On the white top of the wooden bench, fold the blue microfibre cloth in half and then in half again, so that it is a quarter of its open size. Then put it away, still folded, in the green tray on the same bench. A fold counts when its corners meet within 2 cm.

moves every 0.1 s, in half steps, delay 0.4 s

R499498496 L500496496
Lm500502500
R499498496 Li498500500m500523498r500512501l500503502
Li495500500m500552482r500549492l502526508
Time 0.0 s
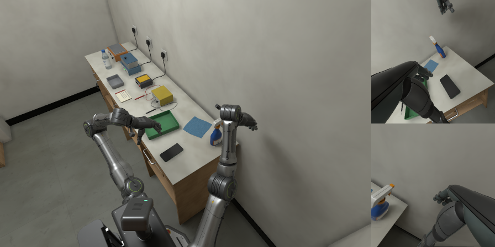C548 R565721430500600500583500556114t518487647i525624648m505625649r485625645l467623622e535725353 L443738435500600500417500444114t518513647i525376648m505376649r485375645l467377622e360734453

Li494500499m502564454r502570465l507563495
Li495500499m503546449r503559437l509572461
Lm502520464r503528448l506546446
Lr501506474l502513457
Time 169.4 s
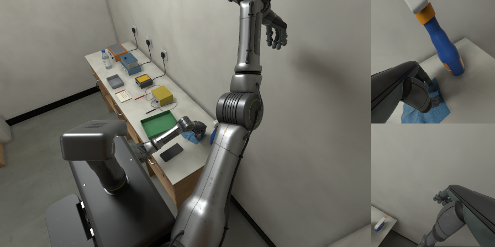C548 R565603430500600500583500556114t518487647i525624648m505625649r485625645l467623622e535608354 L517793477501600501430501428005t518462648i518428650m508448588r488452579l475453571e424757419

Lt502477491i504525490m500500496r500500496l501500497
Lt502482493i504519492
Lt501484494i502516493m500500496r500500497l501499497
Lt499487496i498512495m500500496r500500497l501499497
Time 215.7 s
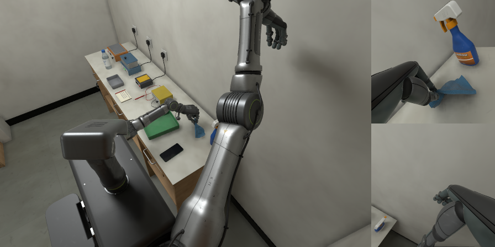C548 R565603430500600500583500556114t518487647i525624648m505625649r485625645l467623622e535608353 L510781503520598505405521476000t517453649i519437650m508446574r488449567l474450560e405738446

L482498486516484456500
L482502486515484458500
L484500486515486462500
L485502488512486467500
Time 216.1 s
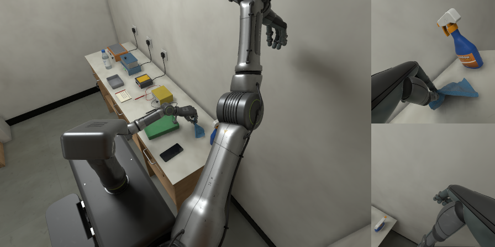C548 R565603430500600500583500556114t518487647i525624648m505625649r485625645l467623622e535608353 L509780502539591513413541473000t516453649i519437650m508446574r488449567l474450560e395742439

hold
hold
hold
hold
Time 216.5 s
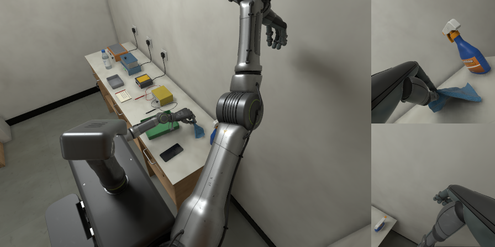C548 R565603430500600500583500556114t518487647i525624648m505625649r485625645l467623622e535608353 L507780501555580522425559471000t516453649i519437650m508446574r488449567l474450560e390746433

hold
hold
hold
hold
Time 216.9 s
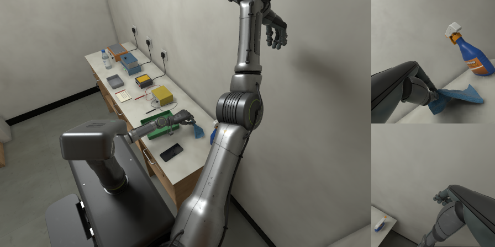C548 R565603430500600500583500556114t518487647i525624648m505625649r485625645l467623622e535608353 L506780501561574527432567470000t517452649i519436650m508446574r488449567l474450560e388748429

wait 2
L489506489502496496500
L482514482503490494500
L475520475503486494500t506460481
L473516470502484496500
L477510473502484498500
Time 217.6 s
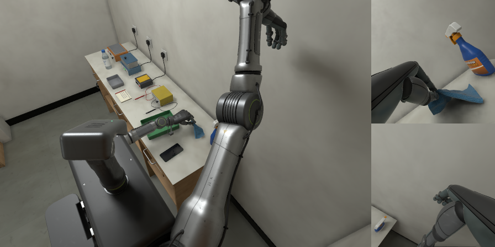C548 R565603430500600500583500556114t518487647i525624648m505625649r485625645l467623622e535608353 L506780501561574527432567470000t517452649i519436650m508446574r488449567l474450560e388748429

L481506477500486500500
L486500480500488500500
L486500482500490502500
L486500482500492502500
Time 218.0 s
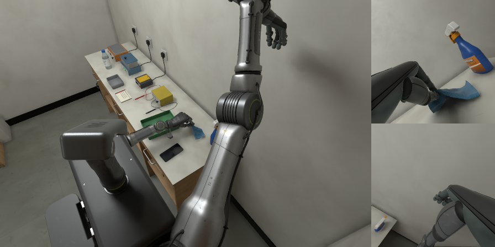C548 R565603430500600500583500556114t518487647i525624648m505625649r485625645l467623622e535608353 L502783498561572533436569466000t517452649i519436650m508446574r488449567l474450560e385751422

L486498482500492502500
L486500482498490502500
L486500482498490502500
L484500482498490502500
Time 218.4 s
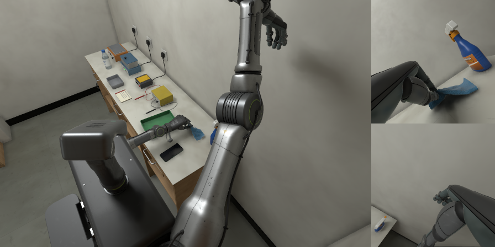C548 R566603430500600500583500556114t518487647i525624648m505625649r485625645l467623622e535608353 L500785495558573536438569462000t516452649i519436650m508446574r488449567l474450560e383753418

L484500484500490502500
hold
hold
L499496496500498500500
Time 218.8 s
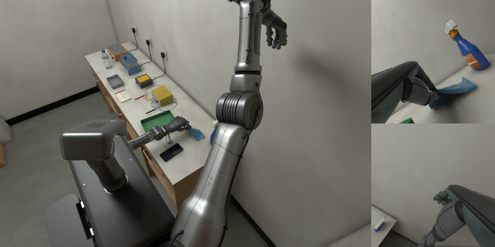C548 R565603430500600500583500556114t518487647i525624648m505625649r485625645l467623622e535608353 L498785493556574538439568458000t516452649i519436650m508446574r488449567l474450560e382754414

hold
hold
hold
L500494500500500502500
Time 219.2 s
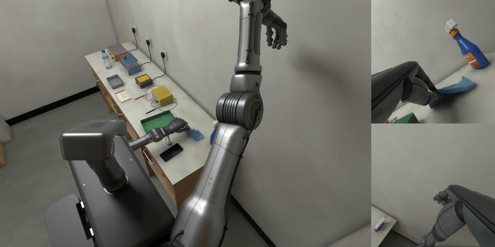C548 R565603430500600500583500556114t518487647i525624648m505625649r485625645l467623622e535608353 L496786491554574540440567456000t516452649i519436650m508446574r488449567l474450560e381754412

L500482516495500509500
L502468534490502517500
L500462550485506520500
L494466560485506520500
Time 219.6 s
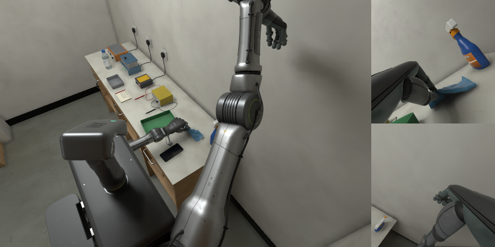C548 R565603430500600500583500556114t518487647i525624648m505625649r485625645l467623622e535608353 L496786491553574540440567455000t516452649i519436650m508446574r488449567l474450560e381754412

L492470563488508519500
L488474561488506517500
L490478545
hold
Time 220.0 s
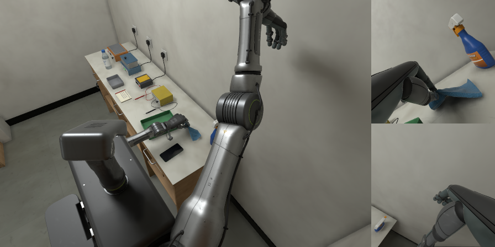C548 R565603430500600500583500556114t518487647i525624648m505625649r485625645l467623622e535608353 L496782498547582534434558452000t517452649i519436650m508446574r488449567l474450560e381749423

hold
hold
hold
hold
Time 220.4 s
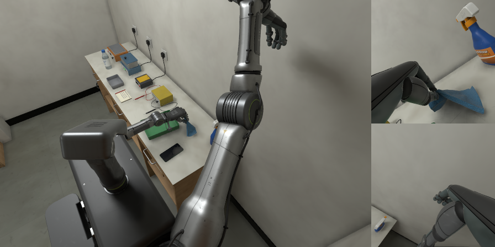C548 R565603430500600500583500556114t518487647i525624648m505625649r485625645l467623622e535608353 L494779506542586528429550451000t517452649i519436650m508446574r488449567l474450560e381742433

L487498492497494506500
L475496487495488509500
L464496481495484509500
L460496479495482507500
L459498477497482506500
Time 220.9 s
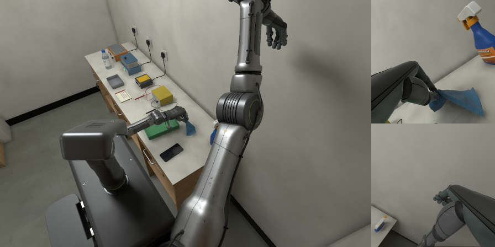C548 R565603430500600500583500556114t518487647i525624648m505625649r485625645l467623622e535608353 L494779507542586528429550451000t517452649i519436650m508446574r488449567l474450560e381742433

L459500475498482504500
L461500473500482502500
L463502471500482502500
L464504469500484500500
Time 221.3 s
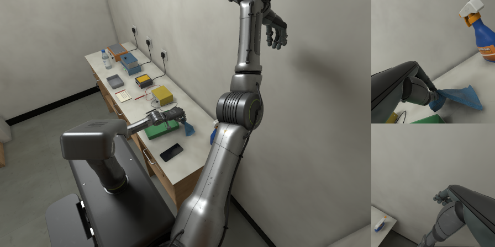C548 R565603430500600500583500556114t518487647i525624648m505625649r485625645l467623622e535608353 L489779505536589528430546445000t517452649i519436650m508446574r488449567l474450560e377742432

L466504469500484500500
L475502475
hold
hold
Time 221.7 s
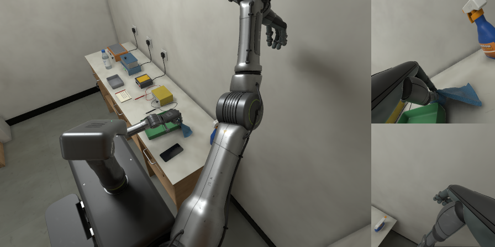C548 R565603430500600500583500556114t518487647i525624648m505625649r485625645l467623622e535608353 L482779500531590531436544437000t516452649i519436650m508446574r488449567l474450560e372743426

hold
hold
L501508488511496511500
L503518476520492521500
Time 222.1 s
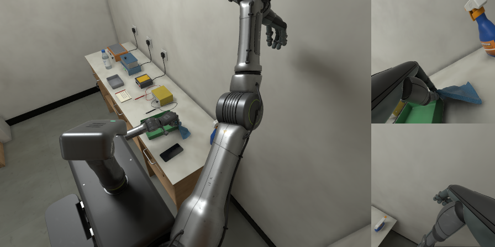C548 R565603430500600500583500556114t518487647i525624648m505625649r485625645l467623622e535608353 L478780497530590533440544433000t516452649i519436650m508446574r488449567l474450560e370744423

L504528468525492525500
L506532465523494525500
L506534467516500516500
L506532467505506507500
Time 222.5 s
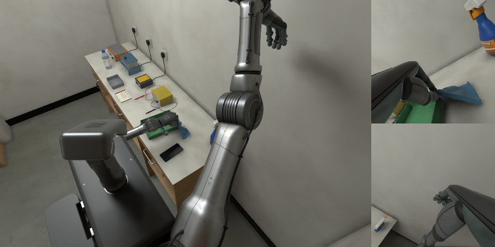C548 R565603430500600500583500556114t518487647i525624648m505625649r485625645l467623622e535608353 L478781497527590535439544434000t516452649i519436650m508446574r488449567l474450560e372747420

L506526465495514495500
L509518463485520488500
L513510461482522484500
L513504463482520484500
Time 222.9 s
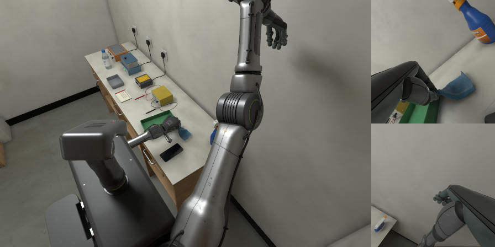C548 R566603430500600500583500556114t518487647i525624648m505625649r485625645l467623622e535608353 L479786492515588546436544437000t516452649i519436650m508446574r488449567l474450560e377754410

L511500473486514486500
hold
hold
hold
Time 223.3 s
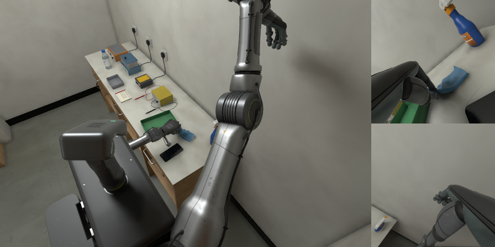C548 R565603430500600500583500556114t518487647i525624648m505625649r485625645l467623622e535608353 L481790486524589538432544441000t516452649i519436650m508446574r488449567l474450560e374753409

hold
hold
L499496496
L497494494498492500500
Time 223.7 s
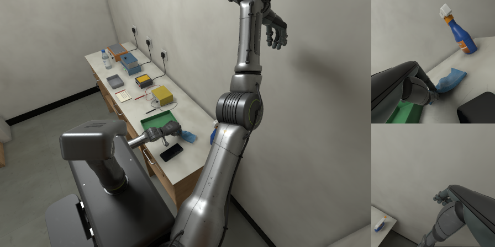C548 R566603430500600500583500556114t518487647i525624648m505625649r485625645l467623622e535608353 L482790484530590532431544442000t516452649i519436650m508446574r488449567l474450560e373752410

L493486489494478499500
L490480487490466497500
L488474484486458496500
L486474482487454494500
L486476480485452494500
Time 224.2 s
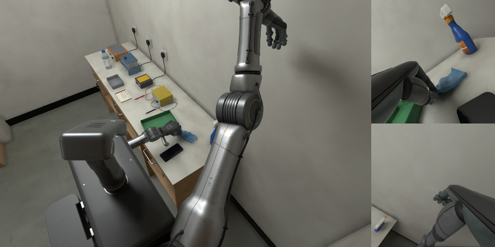C548 R565603430500600500583500556114t518487647i525624648m505625649r485625645l467623622e535608353 L482790484530590532432544441000t516452649i519436650m508446574r488449567l474450560e373752409

L486478480485452492500
L489482476485452488500
L491486475484452486500
L491490473484454484500
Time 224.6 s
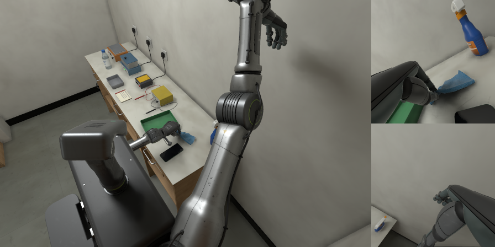C548 R565603430500600500583500556114t518487647i525624648m505625649r485625645l467623622e535608353 L480786481525592531449540424000t516453649i519436650m508446574r488449567l474450560e377756404

L492492471484456484500
L492494469484456484500
L493494473486462486500
hold
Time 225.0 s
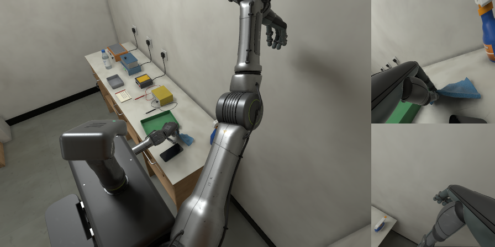C548 R565603430500600500583500556114t518487647i525624648m505625649r485625645l467623622e535608353 L478784478524593529473535410000t516453649i519437650m508446574r488449567l474450560e383760398

hold
hold
hold
hold
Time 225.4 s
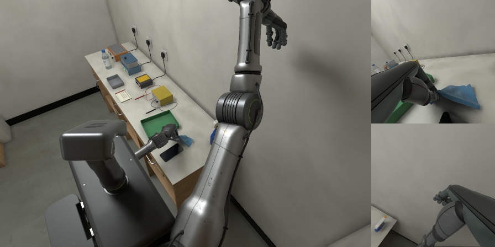C548 R565603430500600500583500556114t518487647i525624648m505625649r485625645l467623622e535608353 L477783474526593527497529404000t516453649i519437650m508446574r488449567l474450560e388763393

L497502494514508504500
L495506491526516505500
L491512489535524508500
L491514489539528511500
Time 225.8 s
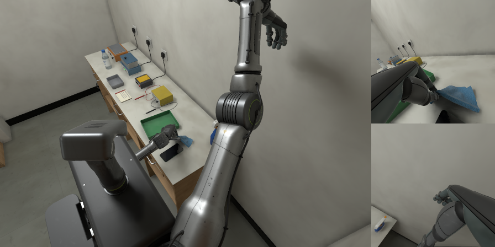C548 R565603430500600500583500556114t518487647i525624648m505625649r485625645l467623622e535608353 L477783473526593526500527404000t516453649i519437650m508446574r488449567l474450560e389763392

L487516488537530513500
L485518488532534514500
L483520488526536517500
L481520490520538519500
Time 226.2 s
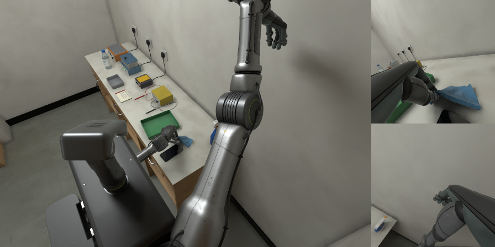C548 R565603430500600500583500556114t518487647i525624648m505625649r485625645l467623622e535608353 L476784473525591534493537407000t516453649i519437650m508446574r488449567l474450560e387763387

L485514492510528515500
L491508495505516509500
hold
hold
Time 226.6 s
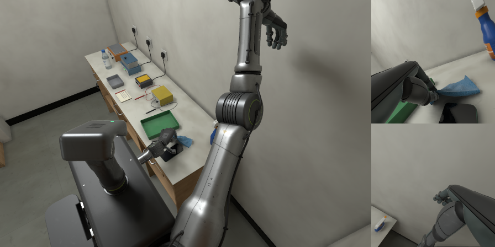C548 R565603430500600500583500556114t518487647i525624648m505625649r485625645l467623622e535608353 L474787472525585547470552420000t516453649i519437650m508446574r488449567l474450560e379762380

hold
hold
L500498500489500505500t506464483i507535482m500500501r500500501l500500501
L500496502479500509500t504484493i503516493m500501506r500502505l501501502
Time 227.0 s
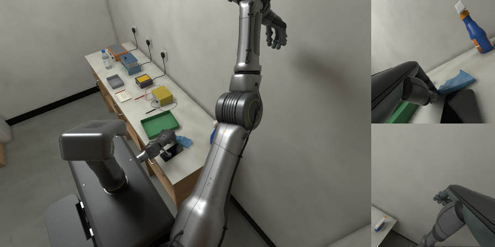C548 R565603430500600500583500556114t518487647i525624648m505625649r485625645l467623622e535608353 L473789472525585547460553425000t516453649i519437650m508446574r488449567l474450560e376760381

L502494502470500516500t502507498i499493499m500499509r500503510l501502505
L502494502465500520500t502516499i498481500m500501511r500502506l501503508
L504492502463500522500t502518500i498481500m500502506
L504488502461502521500t501513501i499487500m500501505r500500502l500501505
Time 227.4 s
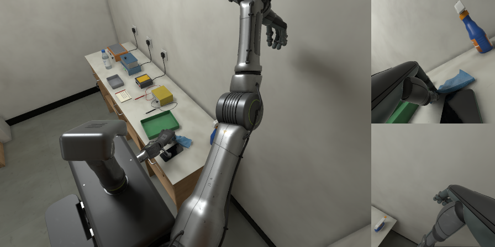C548 R565603430500600500583500556114t518487647i525624648m505625649r485625645l467623622e535608353 L473789472524586545460551424000t516452649i519436650m508446575r488449567l474450561e376760383

L504476502463504522500t500504500i500498499
L501462506465506520500t500499500i500502500m500500502r500500502
L497444522469506518500i500502500r500500502l501500501
L493432539474506517500
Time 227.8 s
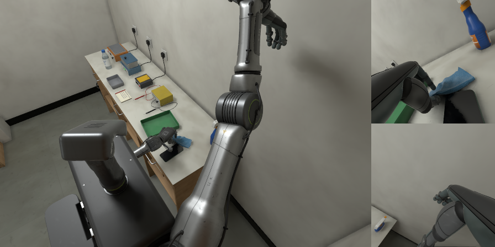C548 R565603430500600500583500556114t518487647i525624648m505625649r485625645l467623622e535608353 L473789472515595528456532416016t518468648i518419650m508448586r488452575l474453569e378758396

L490430565478506513500
L486438577483506510500
L488456563
L491474537
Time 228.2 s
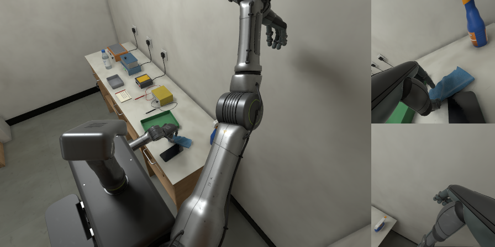C548 R565603430500600500583500556114t518487647i525624648m505625649r485625645l467623622e535608353 L472784473505599510451511413017t518469648i518420649m508448589r488452578l474454571e378752416

hold
hold
hold
L500498498
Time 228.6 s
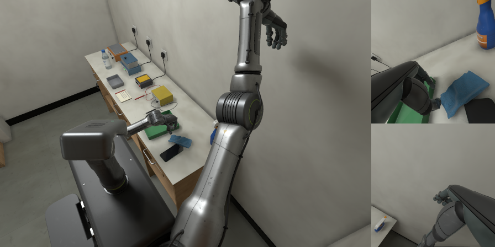C548 R565603430500600500583500556114t518487647i525624648m505625649r485625645l467623622e535608353 L471776483500600501449501414016t518468648i518420649m508448589r488452578l475454571e376741432

hold
hold
L500500498
hold
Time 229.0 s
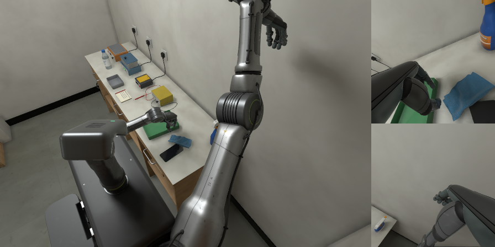C548 R566603430500600500583500556114t518487647i525624648m505625649r485625645l467623622e535608353 L470775484500600500448500414016t518468648i518420649m508448589r488452578l475454571e376738435

L500500496
hold
hold
L498498498
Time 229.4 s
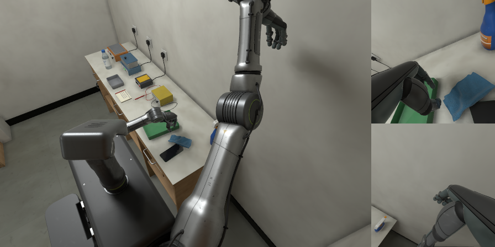C548 R565603430500600500583500556114t518487647i525624648m505625649r485625645l467623622e535608353 L470775485500600500449500414016t518468648i518420649m508448589r488452578l475454571e376739435

hold
L513500490496498503500t500504500i500496500
L543506477489496507500t500507500i500493500
L571510465480494512500t500510500i500490500
L590514457476494513500t500509500i500491500
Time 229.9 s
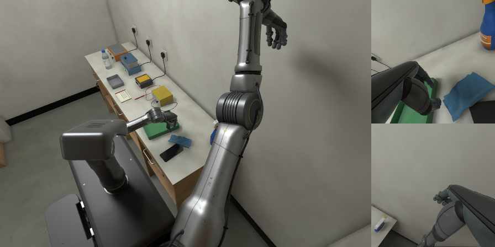C548 R565603430500600500583500556114t518487647i525624648m505625649r485625645l467623622e535608353 L470775485500600500449500414016t518468648i518420649m508448589r488452578l475454571e376739435

L595518453474494515500
L593522451476494515500
L591530453476492515500
L586538454478492513500t500501500
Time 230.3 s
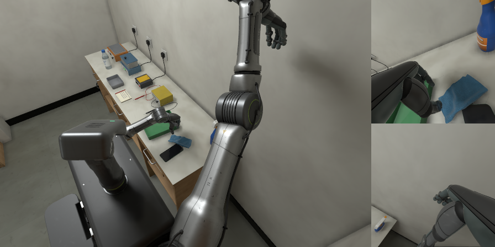C548 R565603430500600500583500556114t518487647i525624648m505625649r485625645l467623622e535608353 L479777480496600492451491413031t518478648i518410649m508448589r488452578l475454571e390745434

L571534463480494512500
L546522473
hold
L505502493
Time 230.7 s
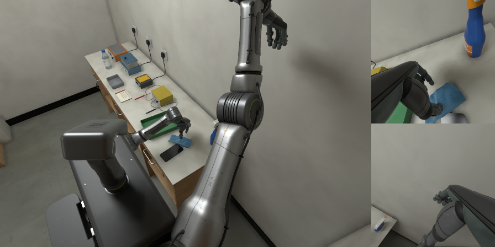C548 R566603430500600500583500556114t518487647i525624648m505625649r485625645l467623622e535608353 L491781474490597479455477414035t518481648i518408649m508448589r488452578l475454571e407750431

hold
hold
hold
hold
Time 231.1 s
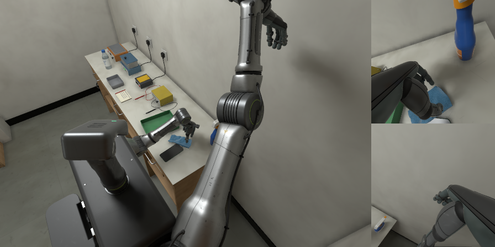C548 R566603430500600500583500556114t518487647i525624648m505625649r485625645l467623622e535608354 L499785470486595472458469415035t518481648i518408649m508448589r488452578l475454571e421753428

L500496498
hold
hold
L498496498
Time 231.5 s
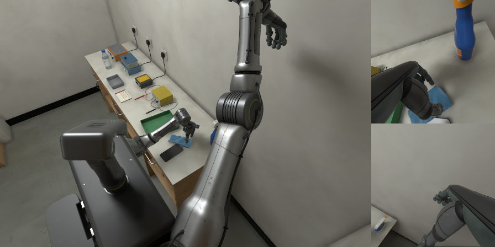C548 R565603430500600500583500556114t518487647i525624648m505625649r485625645l467623622e535608353 L499785470486595472458469415035t518481648i518408649m508448589r488452578l475454571e421753428

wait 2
L500496496511496511500
L503496494520494521500
L507494493529492530500
L507494491530492534500
